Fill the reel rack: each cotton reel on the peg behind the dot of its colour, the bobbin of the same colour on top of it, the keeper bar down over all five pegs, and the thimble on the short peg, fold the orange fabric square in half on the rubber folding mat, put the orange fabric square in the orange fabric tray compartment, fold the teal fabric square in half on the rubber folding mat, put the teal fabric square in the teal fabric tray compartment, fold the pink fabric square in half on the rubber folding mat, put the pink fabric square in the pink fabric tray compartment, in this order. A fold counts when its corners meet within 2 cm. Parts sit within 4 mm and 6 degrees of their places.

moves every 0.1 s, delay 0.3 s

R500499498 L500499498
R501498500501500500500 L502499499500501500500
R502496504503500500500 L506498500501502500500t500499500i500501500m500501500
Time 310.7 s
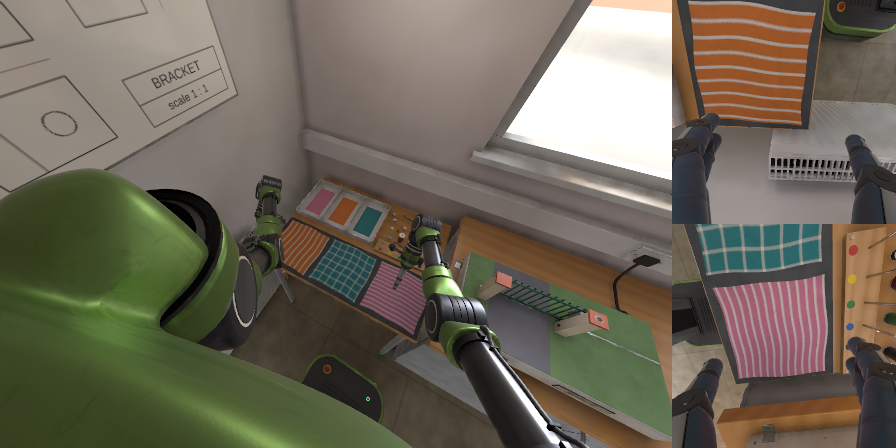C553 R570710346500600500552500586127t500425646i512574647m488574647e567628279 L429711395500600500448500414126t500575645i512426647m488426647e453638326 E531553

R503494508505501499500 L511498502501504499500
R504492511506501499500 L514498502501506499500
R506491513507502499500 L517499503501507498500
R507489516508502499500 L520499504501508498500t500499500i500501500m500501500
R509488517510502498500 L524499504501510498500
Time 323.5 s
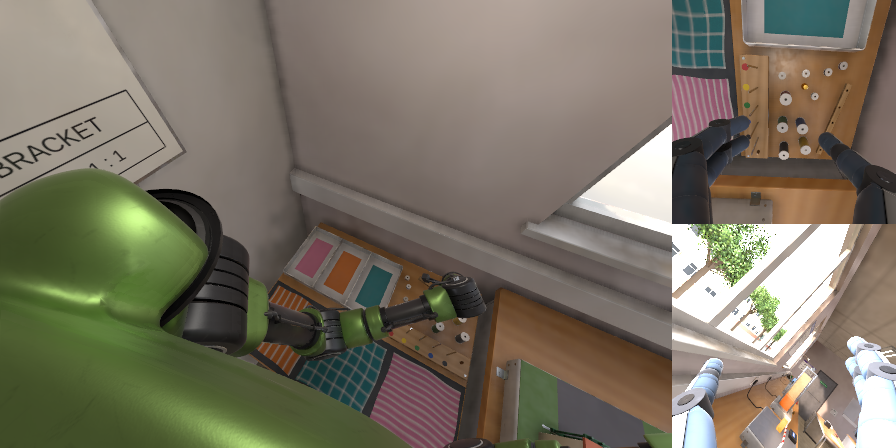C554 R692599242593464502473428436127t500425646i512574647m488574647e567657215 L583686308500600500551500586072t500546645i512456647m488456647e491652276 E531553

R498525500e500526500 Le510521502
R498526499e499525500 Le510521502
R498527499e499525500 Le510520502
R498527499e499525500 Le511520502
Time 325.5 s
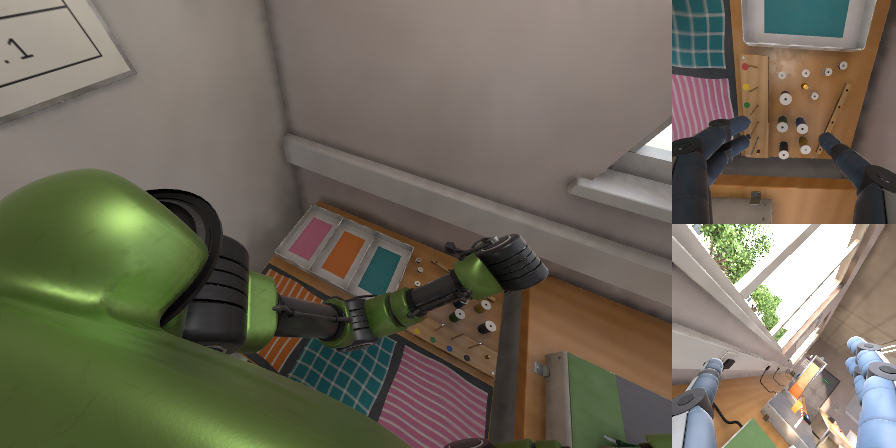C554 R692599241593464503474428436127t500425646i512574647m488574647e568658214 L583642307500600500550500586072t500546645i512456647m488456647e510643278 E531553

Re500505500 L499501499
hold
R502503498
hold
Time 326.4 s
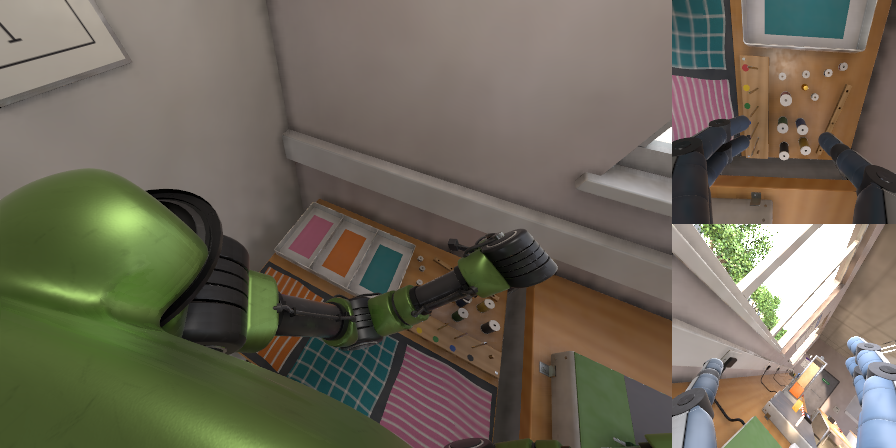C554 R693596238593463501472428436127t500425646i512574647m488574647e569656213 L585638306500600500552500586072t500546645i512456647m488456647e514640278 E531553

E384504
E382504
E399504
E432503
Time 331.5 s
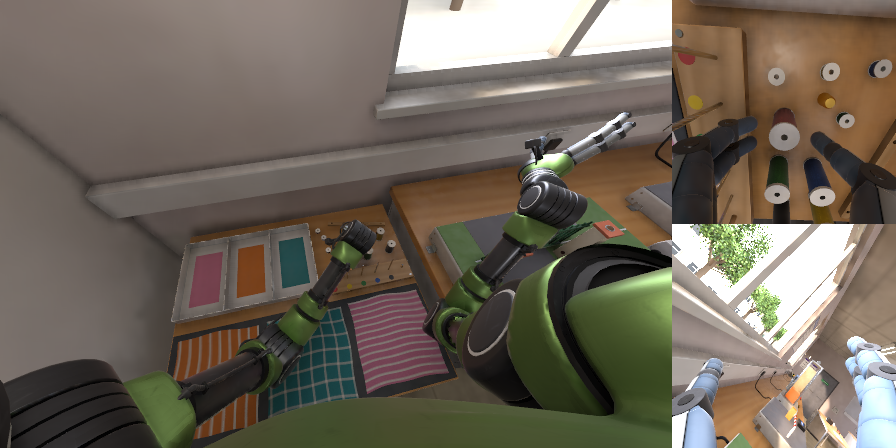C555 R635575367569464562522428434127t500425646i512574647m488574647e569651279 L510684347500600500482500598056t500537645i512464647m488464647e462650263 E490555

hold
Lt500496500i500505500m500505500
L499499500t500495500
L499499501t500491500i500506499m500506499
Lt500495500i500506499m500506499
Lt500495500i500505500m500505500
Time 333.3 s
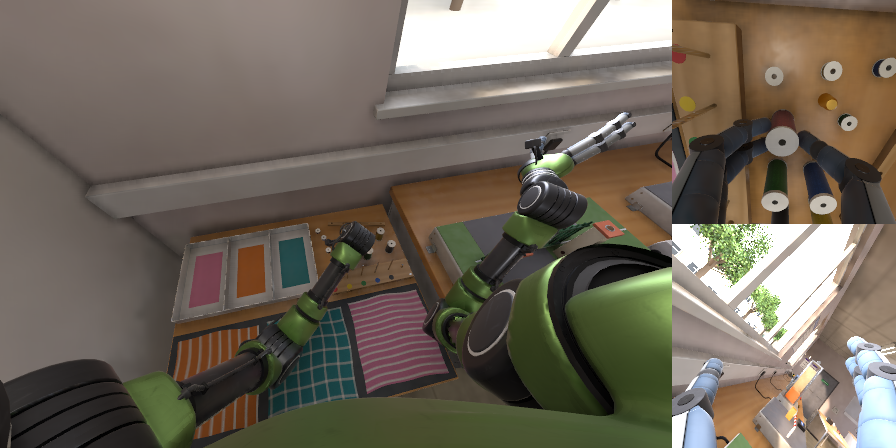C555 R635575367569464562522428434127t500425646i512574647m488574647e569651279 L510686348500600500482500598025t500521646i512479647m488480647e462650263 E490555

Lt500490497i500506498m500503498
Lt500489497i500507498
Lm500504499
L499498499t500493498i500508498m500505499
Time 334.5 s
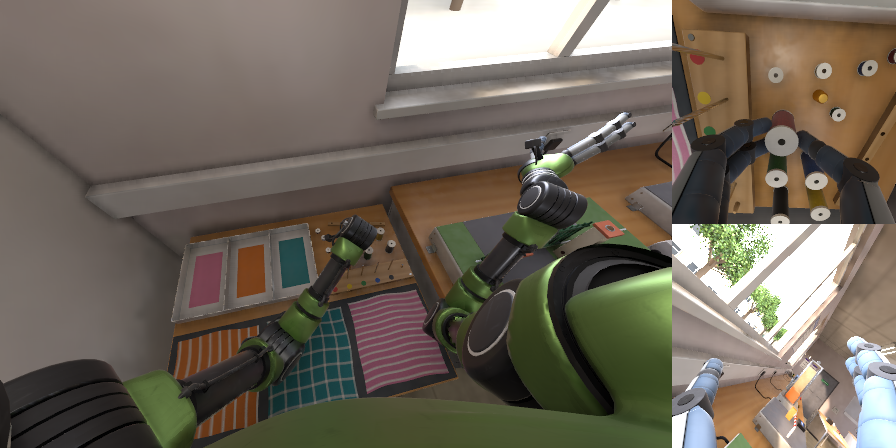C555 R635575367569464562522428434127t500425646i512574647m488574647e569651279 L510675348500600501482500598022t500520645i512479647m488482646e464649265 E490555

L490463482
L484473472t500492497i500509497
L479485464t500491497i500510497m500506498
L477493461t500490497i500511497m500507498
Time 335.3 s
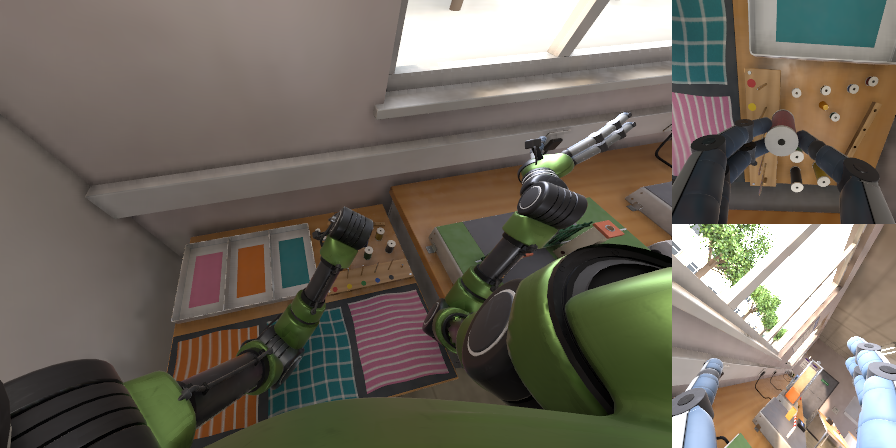C555 R635575366569464562522428434127t500425646i512574647m488574647e569651279 L502655334500600500482500598021t500520645i512479647m488482646e463650263 E490555

L494506490
Lt500493498i500508497m500504499
hold
hold
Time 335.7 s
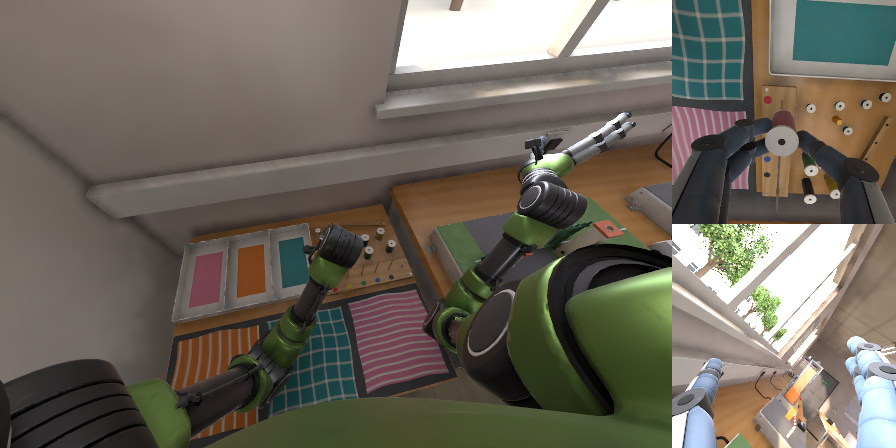C555 R636575367569464562522428434127t500425646i512574647m488574647e569651279 L497657325500600500482500598021t500520645i512479647m488483646e456654254 E490555

hold
L498500499
L498501499
L498503499
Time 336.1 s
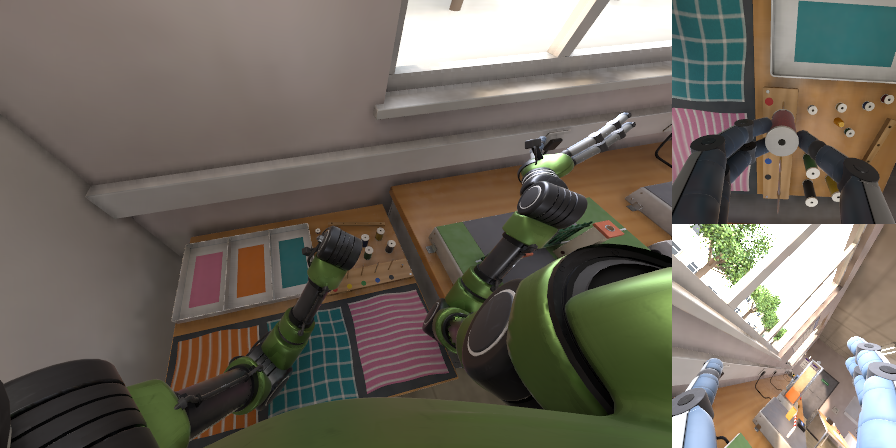C555 R636575367569464562522428434127t500425646i512574647m488574647e569651279 L496658324500600500482500598022t500520645i512479647m488482646e456654254 E490555

L498505499
L499506499
L499507499
L499507499
L499507499
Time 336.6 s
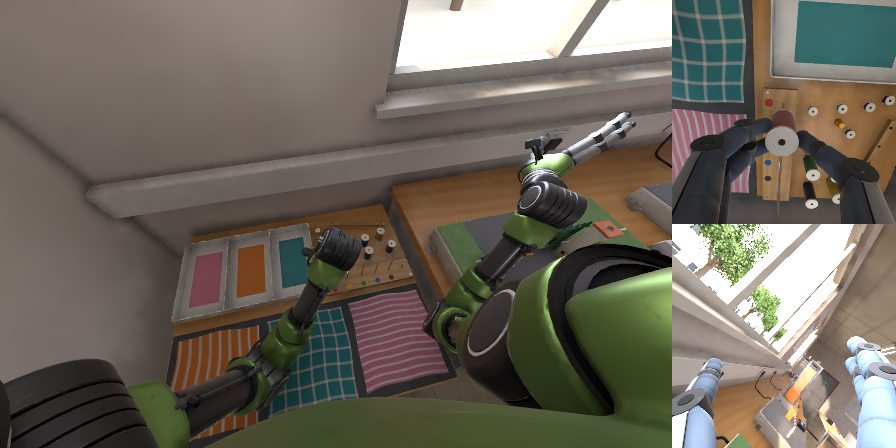C555 R636575367569464562522428434127t500425646i512574647m488574647e569651279 L496659324500600500482500598022t500520645i512479647m488482646e455654253 E490555

L499506499
L499506499
L499506499
L499506499
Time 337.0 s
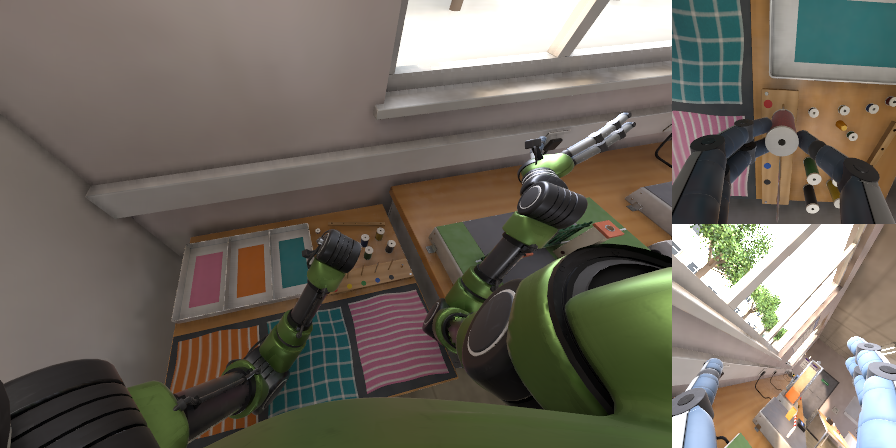C555 R636575367569464562522428434127t500425646i512574647m488574647e569651279 L496661324500600500482500598022t500520645i512479647m488482646e455654252 E490555

L500506499
L500506499
L500506498
L499506498
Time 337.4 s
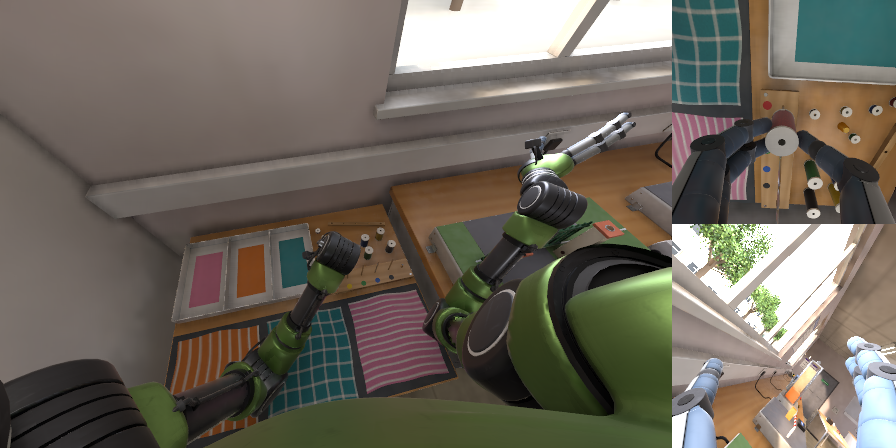C555 R636575367569464562522428434127t500425646i512574647m488574647e569651279 L496664324500600500482500598022t500520645i512479647m488482646e453655250 E490555

L499507498
L499507499
L499507499
L499506499
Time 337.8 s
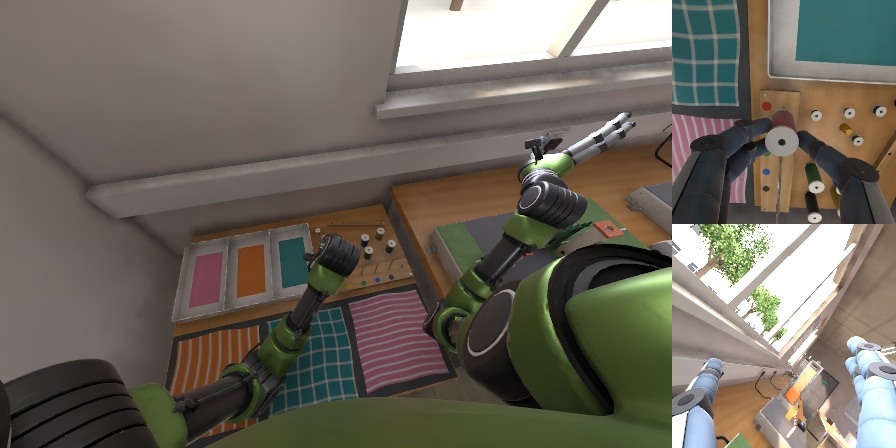C555 R636575367569464562522428434127t500425646i512574647m488574647e569651279 L496666324500600500482500598022t500520645i512479647m488482646e453655249 E490555

L499506499
L499506499
L499506499
L499506499
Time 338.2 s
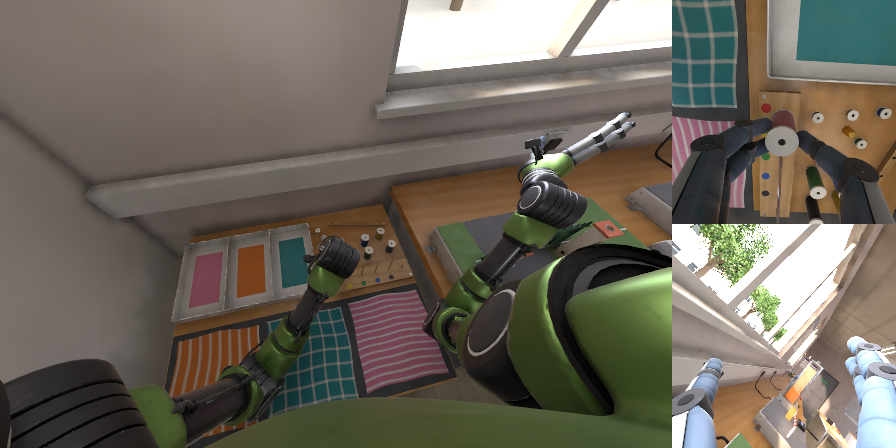C555 R636575367569464562522428434127t500425646i512574647m488574647e569651279 L496669324500600500482500598022t500520645i512479647m488482646e452655248 E490555

L499506499
L499507498
L500507498
L500506499
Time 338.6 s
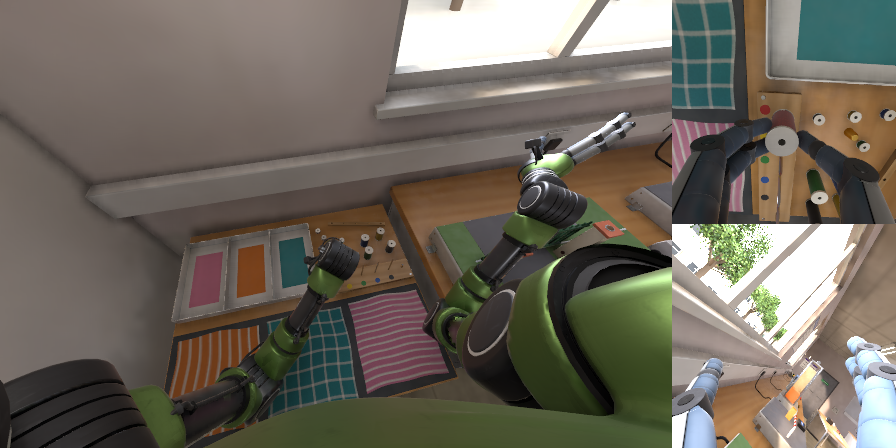C555 R636575367569464562522428434127t500425646i512574647m488574647e569651279 L496671324500600500482500598022t500520645i512479647m488482646e451655247 E490555

L500506499
L499506499
L499506499
L499506499
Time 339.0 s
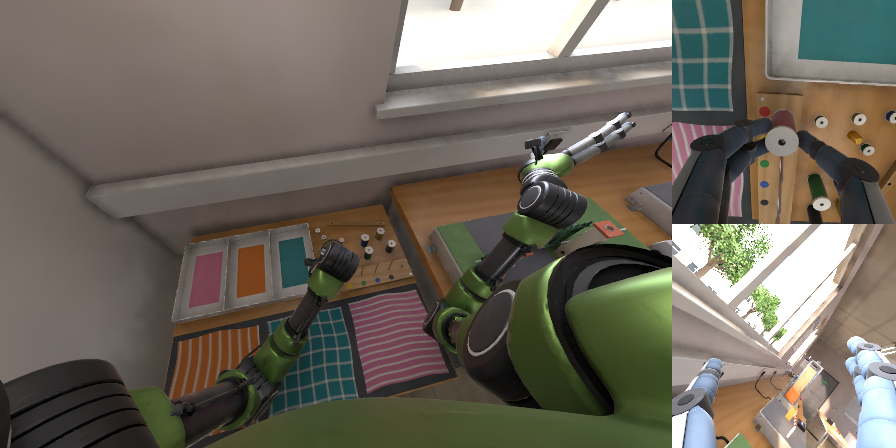C555 R636575367569464562522428434127t500425646i512574647m488574647e569651279 L496674324500600500482500598022t500520645i512479647m488482646e450655247 E490555

L499506499
L499506499
L499506499
L499506499
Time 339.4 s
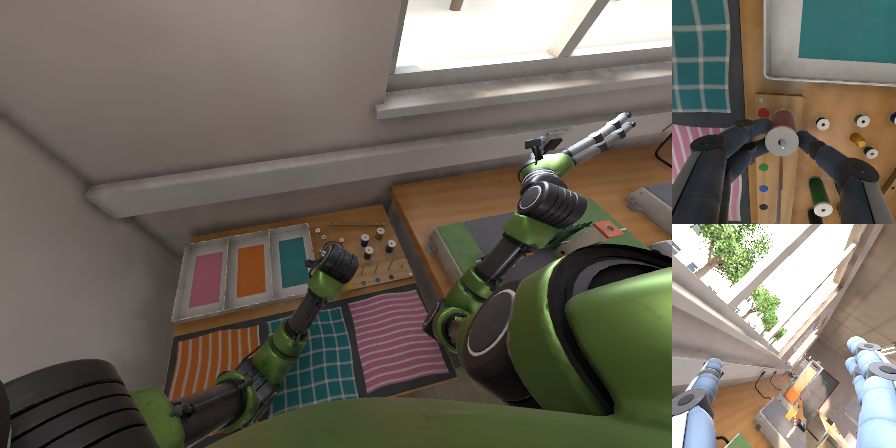C555 R636575367569464562522428434127t500425646i512574647m488574647e569651279 L496676324500600500482500598022t500520645i512479647m488482646e450656246 E490555

L499507499
L499507499
L499507499
L499506499
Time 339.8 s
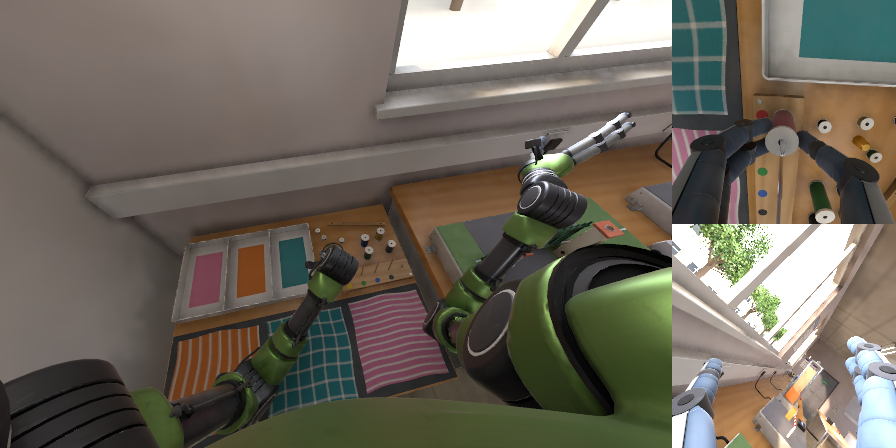C555 R636575367569464562522428434127t500425646i512574647m488574647e569651279 L496679324500600500482500598022t500520645i512479647m488482646e449656245 E490555

L499506499
L499505499
hold
L499499499t500492498i500509498m500506498
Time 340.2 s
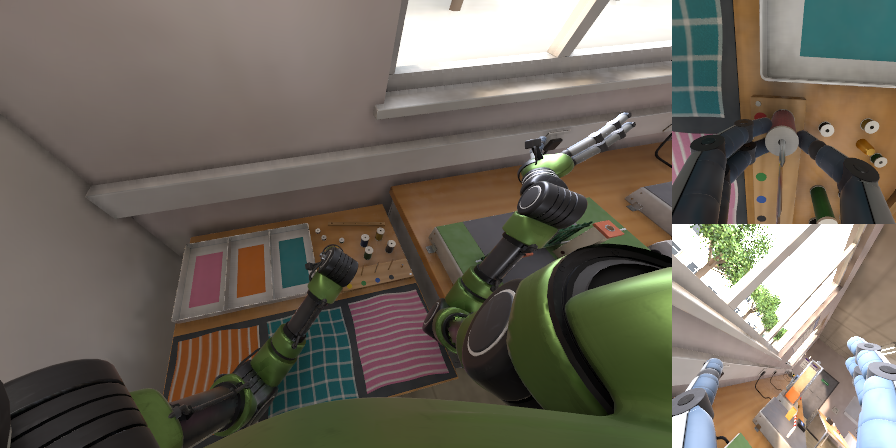C555 R636575367569464562522428434127t500425646i512574647m488574647e569651279 L496681324500600500482500598022t500520645i512479647m488482646e448656244 E490555

Lt500491497
hold
Li500510497
hold
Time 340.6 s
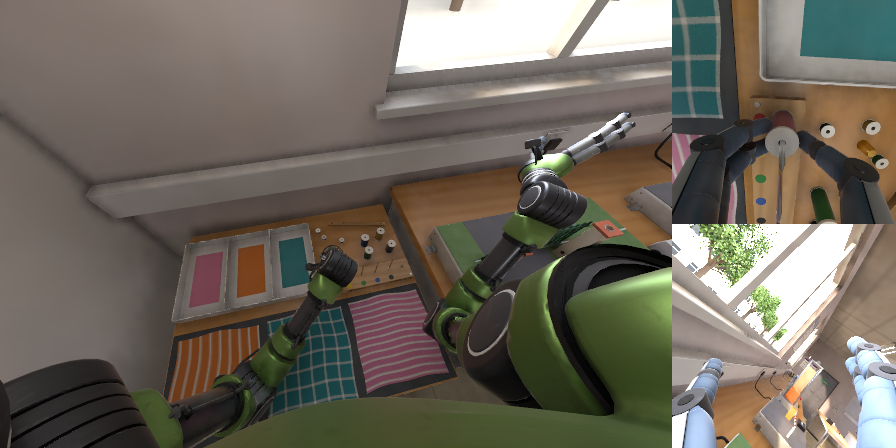C555 R636575367569464562522428434127t500425646i512574647m488574647e569651279 L496682325500600500482500598022t500520645i512479646m488483646e448656244 E490555

L500500499
Lt500494498i500507498m500504498
Lt500498500i500502500m500501500
Lt500501500i500499500m500499500
Lt500502500i500498500m500498500
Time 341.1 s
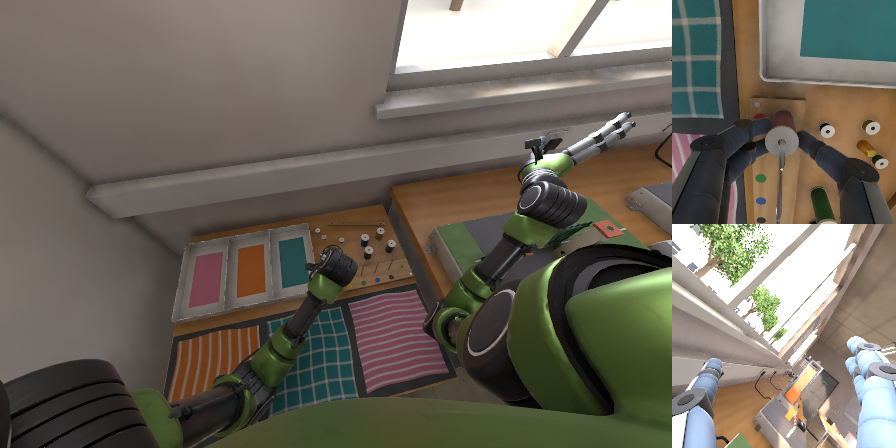C555 R636575367569464562522428434127t500425646i512574647m488574647e569651279 L496682324500600500482500598021t500520645i512479647m488483646e448656244 E490555

Lt500503500i500497500m500496500
Lt500504500i500496500m500494500
Lt500513500i500488500m500486500
Lm500487500
Li500493500
hold
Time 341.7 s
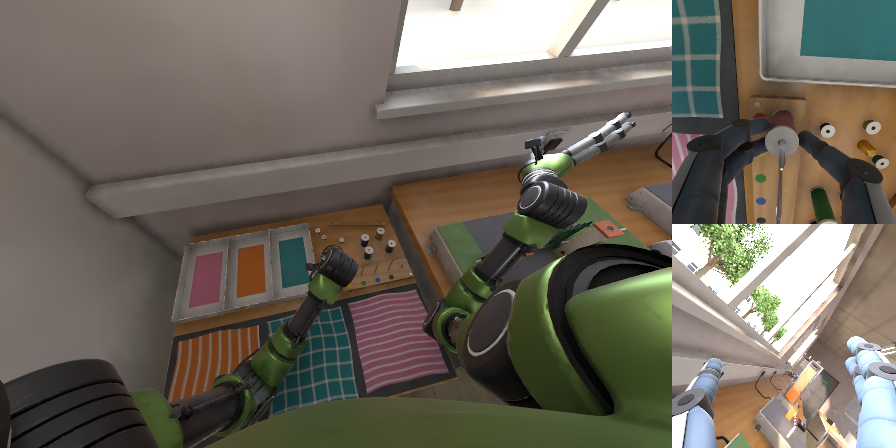C555 R636575367569464562522428434127t500425646i512574647m488574647e569651279 L496682324500600500482500598029t500523645i512476647m488479646e448656244 E490555

hold
hold
L499496499
L499482499
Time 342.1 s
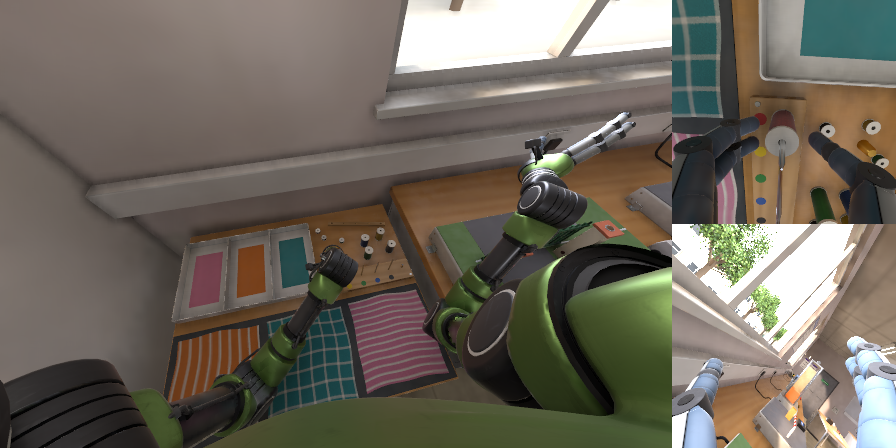C555 R636575367569464562522428434127t500425646i512574647m488574647e569651279 L496682324500600500482500598052t500535645i512466647m488466646e448656244 E490555

L499467499
L499458499
L499459499
L499472499
hold
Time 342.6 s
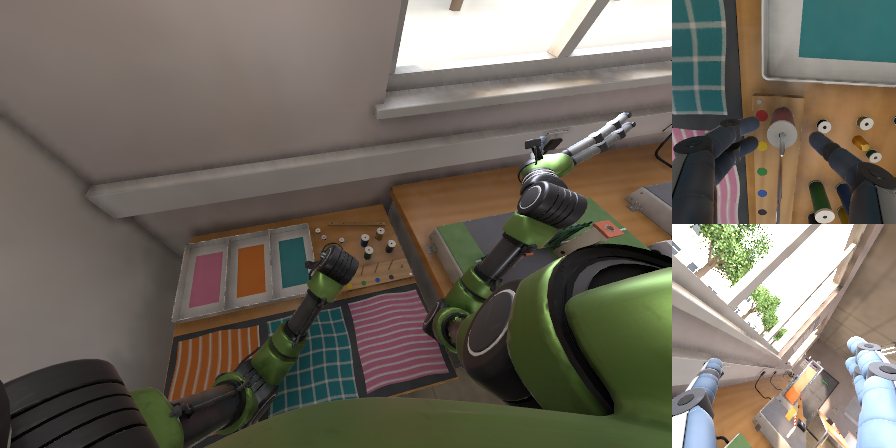C555 R636575367569464562522428434127t500425646i512574647m488574647e569651279 L496675324500600500482500598052t500535645i512466647m488466646e451655247 E490555

hold
hold
L500500499500501500500
L504499501
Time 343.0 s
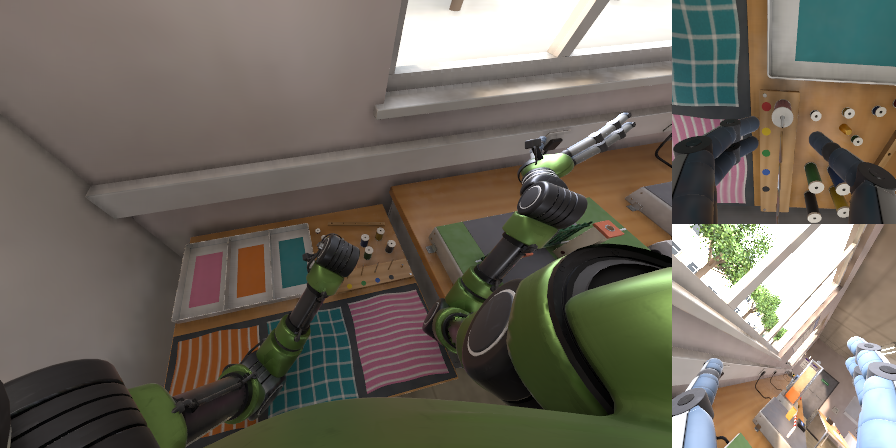C555 R635575367569464562522428434127t500425646i512574647m488574647e569651279 L496666324500600500482500598052t500535645i512466647m488466646e453655250 E490555

L510499505
L518499510500502500500
L526499515500503500500
L533499519500505500500
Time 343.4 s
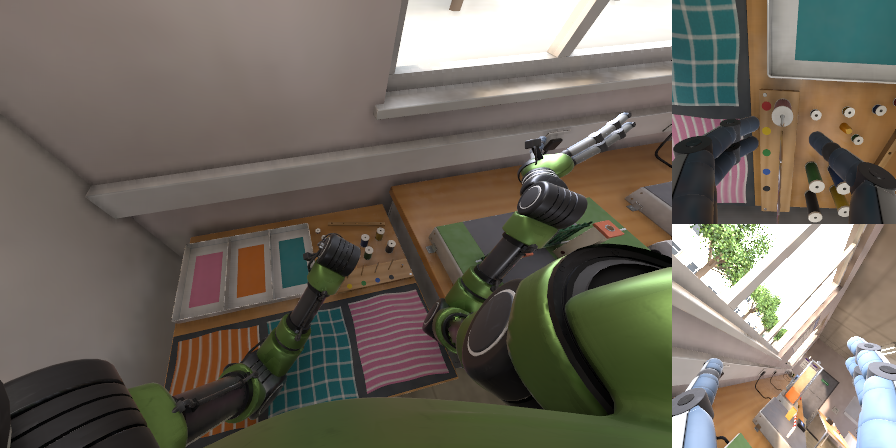C555 R636575367569464562522428434127t500425646i512574647m488574647e569651279 L497666325500600500483500599052t500535645i512466647m488466646e453655250 E490555

L539499523501506500500
L541498524501507499500
L542498525501508499500
L542499524500508499500
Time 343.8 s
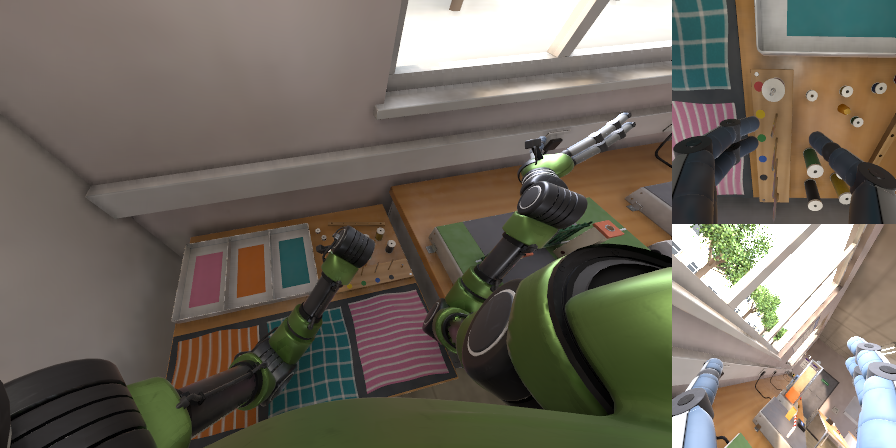C555 R636575367569464562522428434127t500425646i512574647m488574647e569651279 L508666332499600499488500599052t500535645i512466647m488466646e461652258 E490555

L542499525500508499500
L542499525501508499500
L543498525501508499500
L543498525501507499500
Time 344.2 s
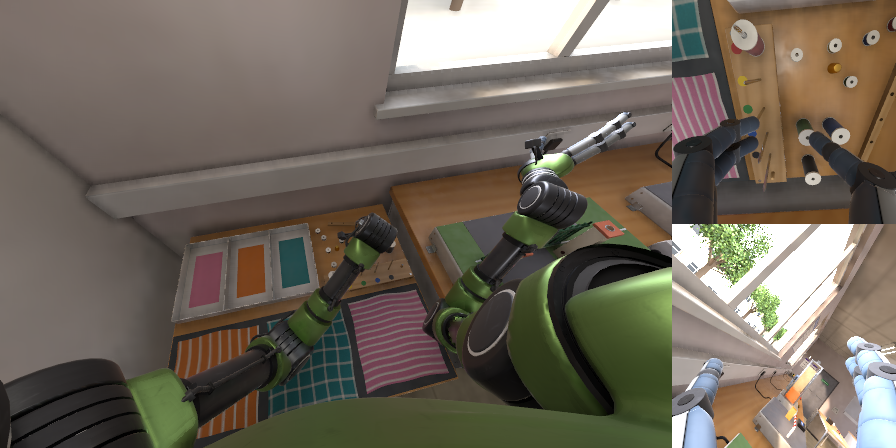C555 R635575367569464562522428434127t500425646i512574647m488574647e569651279 L524666341499600499498501600052t500535645i512466647m488466646e471646267 E490555

L543499525501506499500
L541504525501504499500
L538511523501503499500
L528524517
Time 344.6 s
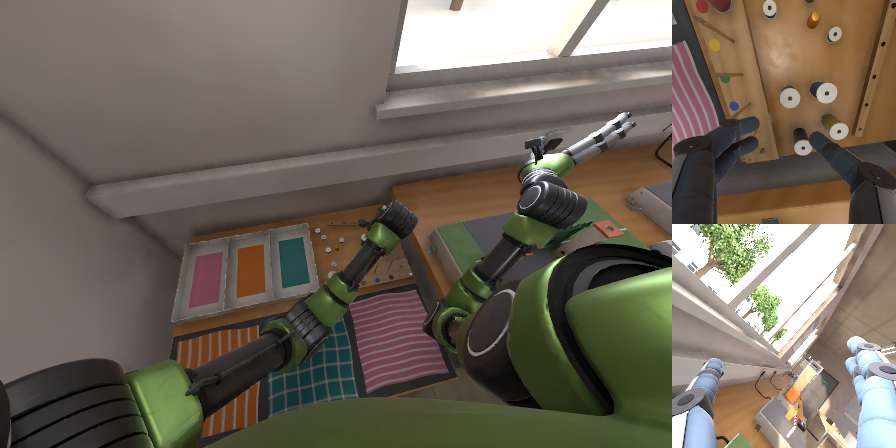C555 R635575366569464562522428434127t500425646i512574647m488574647e569651279 L539665351499600500507500600052t500535645i512466647m488466646e481638275 E490555

L517535510
L507540504
L501537500
L499530499
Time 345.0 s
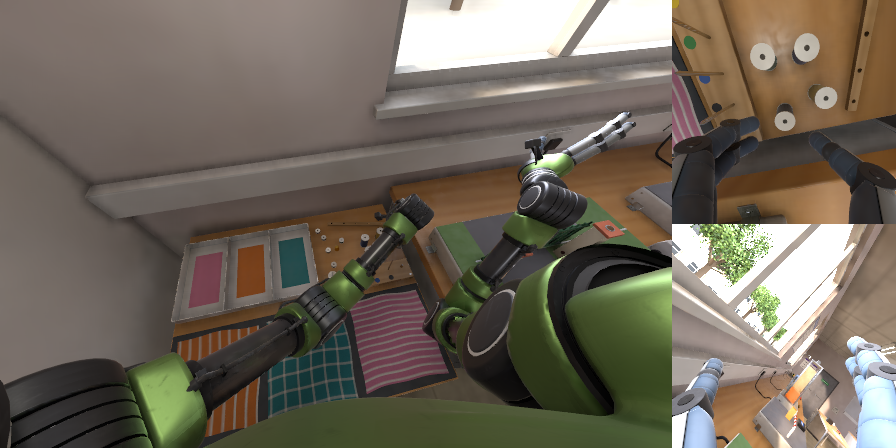C555 R635575366569464562522428434127t500425646i512574647m488574647e568651279 L550671357499600500510500600052t500535645i512466647m488466646e487631280 E490555

L498522498
L499512499
L499505499
L499500499
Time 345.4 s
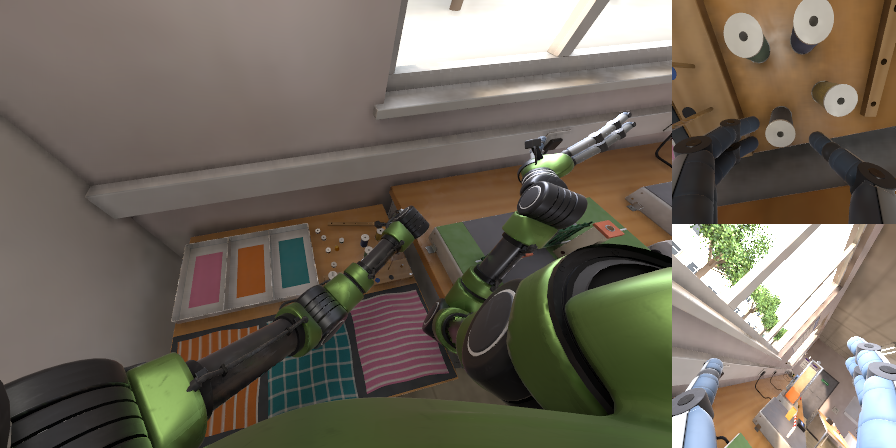C555 R635575366569464562522428434127t500425646i512574647m488574647e569651279 L551684358500600500510500600052t500535645i512466647m488466646e487631280 E490555

hold
hold
L499499498t500496500i500504500m500504500
Lt500497500i500503499m500502500
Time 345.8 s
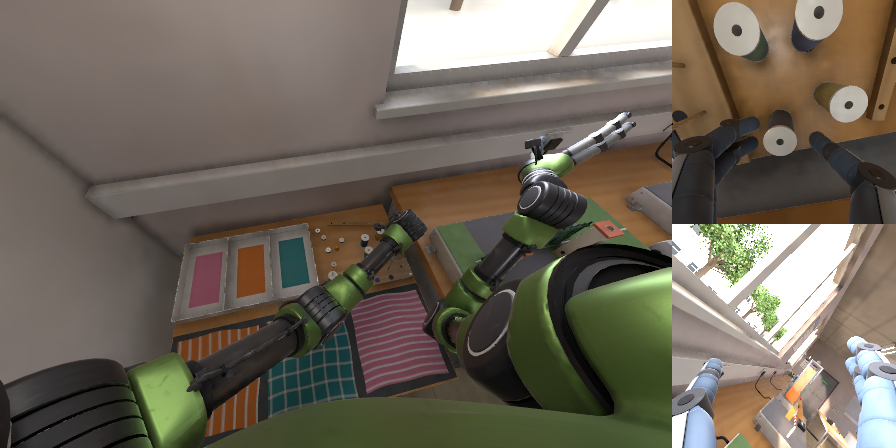C555 R635575366569464562522428434127t500425646i512574647m488574647e568651279 L551686358500600500510500600052t500535645i512466647m488466646e487631280 E490555

Lt500494499i500506499m500505500
Lt500495500i500505500m500505500
Lt500495500i500504500
Li500503500m500505500
Lt500497500i500503500
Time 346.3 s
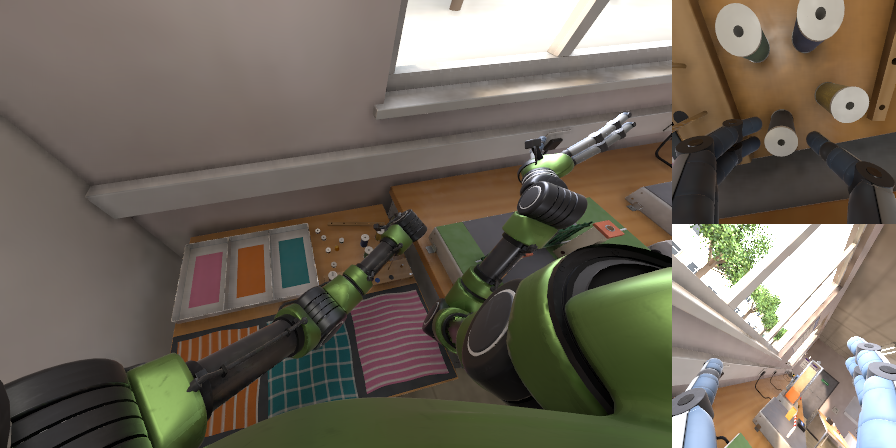C555 R635575366569464562522428434127t500425646i512574647m488574647e569651279 L551686358500600500510500600046t500532645i512470646m488468646e487631279 E490555

Lt500499500i500502500
Lt500497500i500502500m500502500
Lt500497500i500503500m500504500
Lt500496500i500504500m500505500
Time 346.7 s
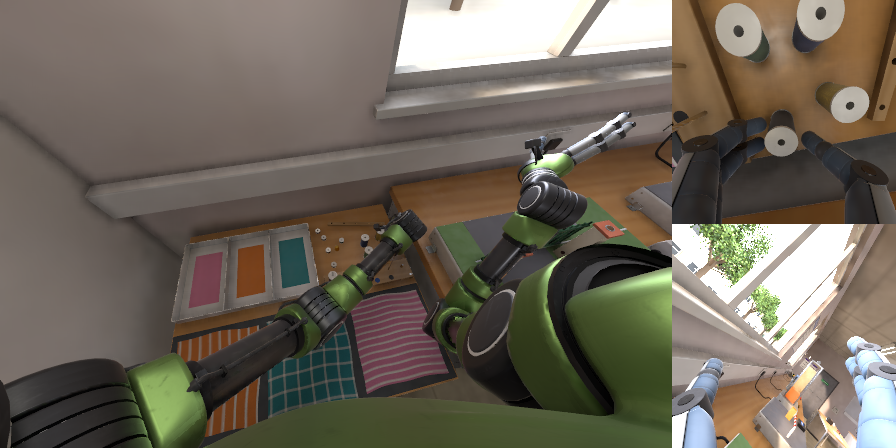C555 R635575366569464562522428434127t500425646i512574647m488574647e569651279 L551686358500600500510500600035t500527645i512474646m488474646e487631279 E490555

Lt500496500i500504500m500505500
Lt500496500i500504500m500505500
Lt500499500i500505500m500505500
Lt500501500i500499500m500505500
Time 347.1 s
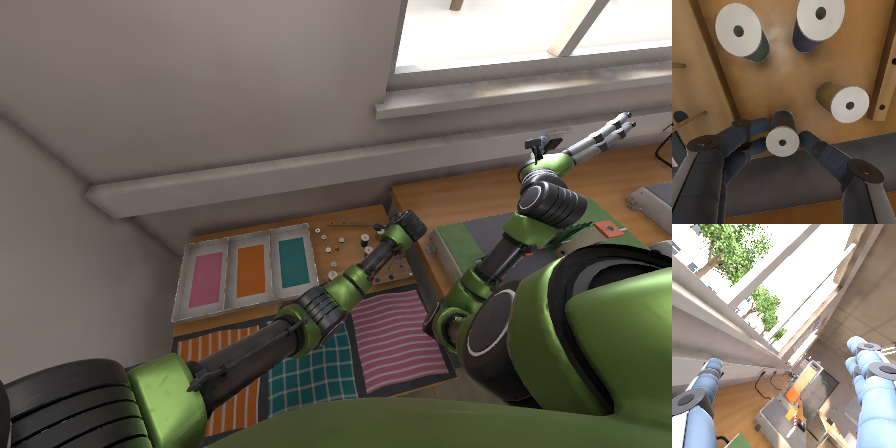C555 R635575366569464562522428434127t500425646i512574647m488574647e569651279 L551686358500600500510500600027t500523645i512478646m488479646e487631279 E490555

Lt500497499i500502499m500501499
Lt500492498i500504499m500502499
Lt500489497i500507498m500504498
Lt500492498i500506499
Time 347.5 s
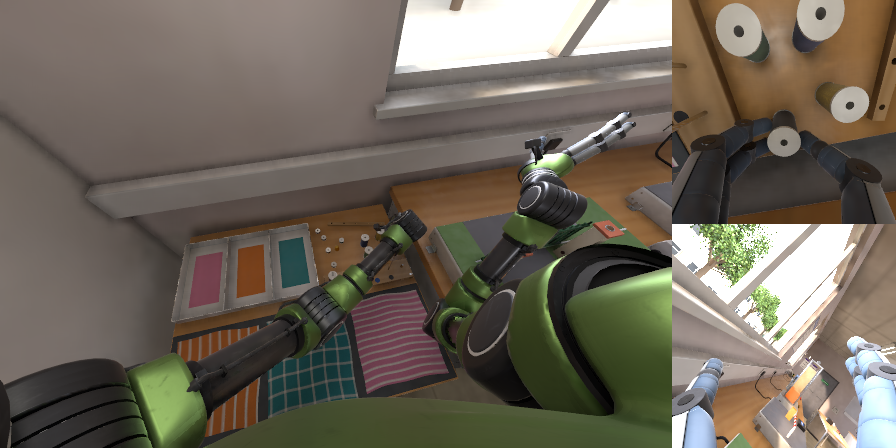C555 R635575366569464562522428434127t500425646i512574647m488574647e569651279 L551686358500600500510500600025t500523646i512479647m488483647e487631279 E490555

Li500507498m500506498
hold
hold
L500492498
L500483498
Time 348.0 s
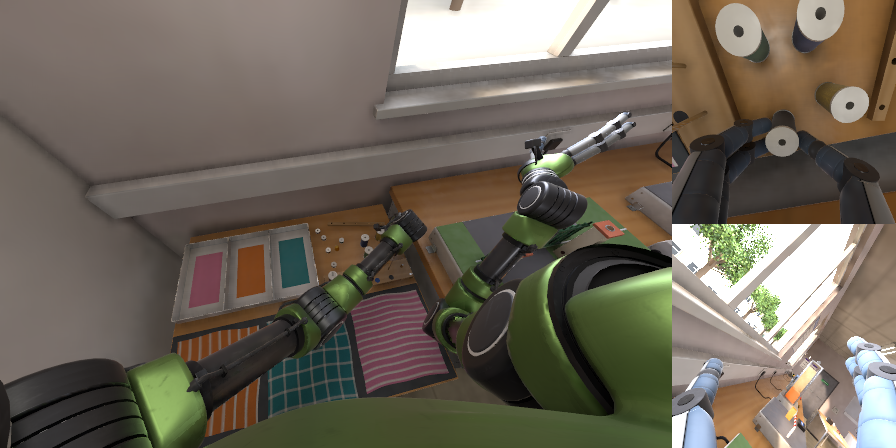C555 R635575366569464562522428434127t500425646i512574647m488574647e569651279 L551686358500600500510500600022t500520645i512479647m488482646e487631279 E490555

L500470499
L499460499t500492497
L499453500500497500500i500508497
L499452498500494500500m500506498
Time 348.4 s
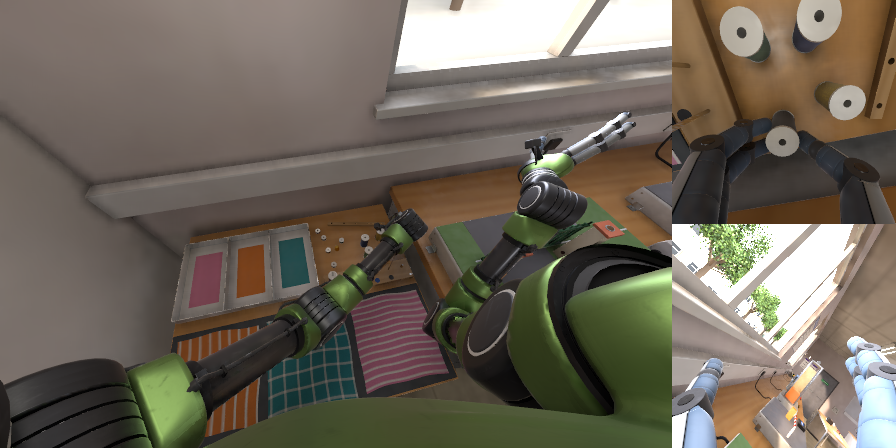C555 R635575366569464562522428434127t500425646i512574647m488574647e569651279 L551684357500600500509500600022t500520645i512479647m488482646e487631279 E490555

L498454493499491500500m500507498
L496458485499489500500t500491497i500509498
L494467473499488501500m500508498
L492478463500488501500
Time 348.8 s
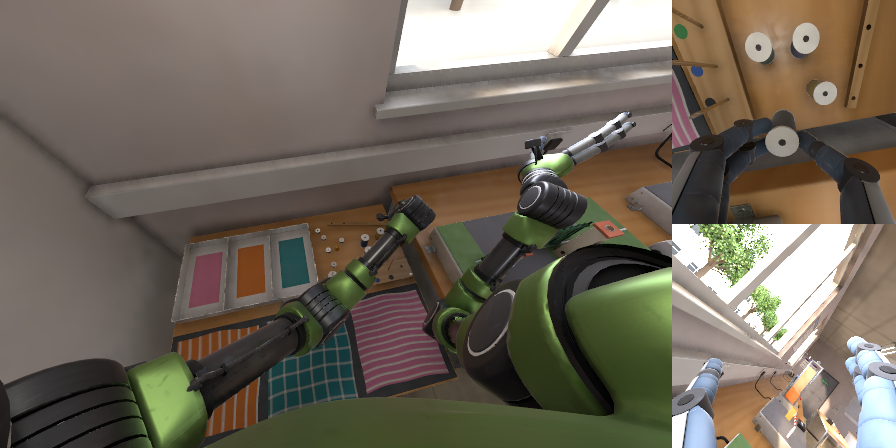C555 R635575366569464562522428434127t500425646i512574647m488574647e569651279 L551669358500600501506499600022t500520645i512479646m488482646e488630281 E490555

L491489456500489501500i500509497
L490497455500490500500
L492504464
L494508475499496501500
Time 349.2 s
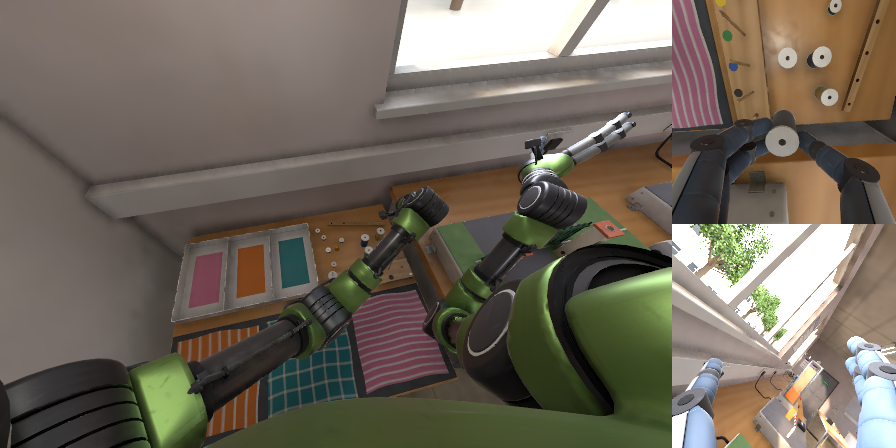C555 R635575366569464562522428434127t500425646i512574647m488574647e568651279 L549656348500600500491500600021t500520645i512479647m488482646e489632276 E490555

L497507487499499501500
L498503494
hold
hold
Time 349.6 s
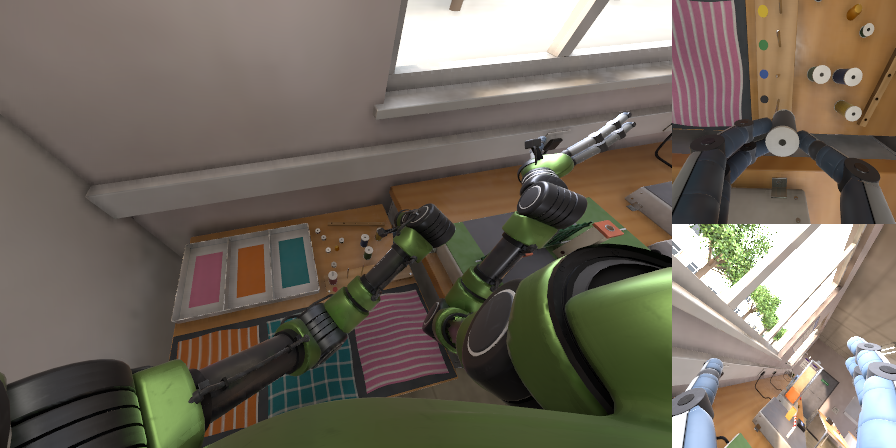C555 R635575367569464562522428434127t500425646i512574647m488574647e569651279 L547657337500600500483500599021t500520645i512480646m488483646e487636271 E490555

hold
L500500498
L500501496
L500502495
L499504496
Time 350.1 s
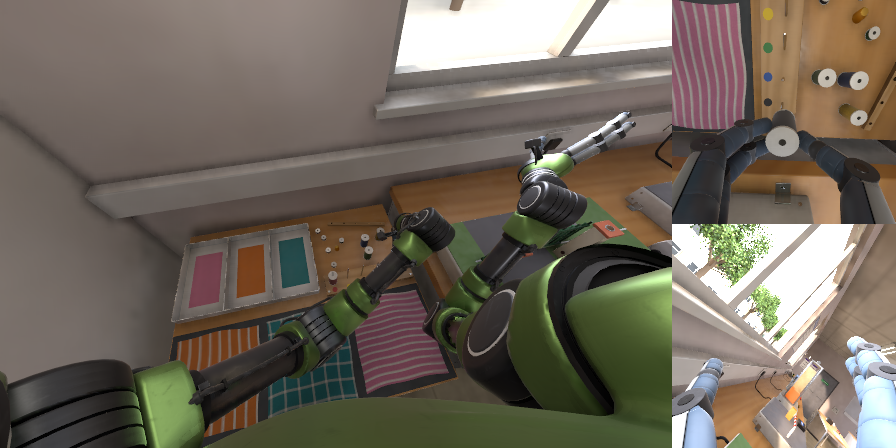C555 R635575366569464562522428434127t500425646i512574647m488574647e569651279 L547658336500600500483500599021t500520645i512480646m488483646e487637270 E490555

L499505498
L499506499
L499506499
L499506499
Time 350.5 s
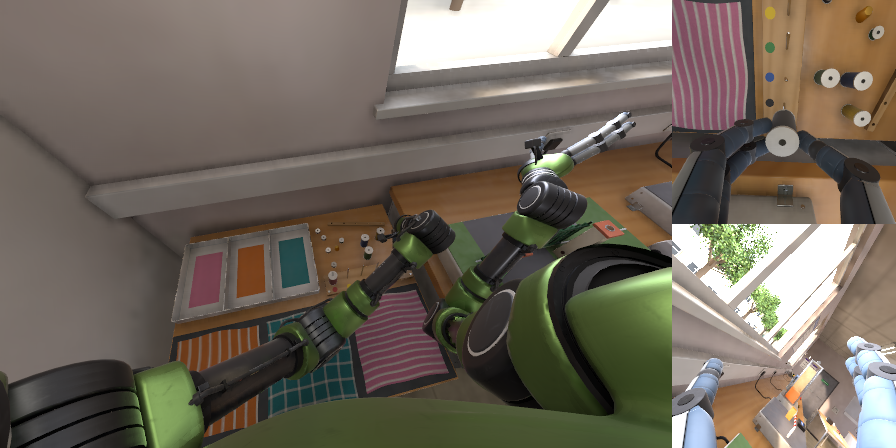C555 R635575367569464562522428434127t500425646i512574647m488574647e569651279 L547659335500600500483500599021t500520645i512480646m488483646e487637270 E490555

L499506499
L499507498
L499507498
L500506499
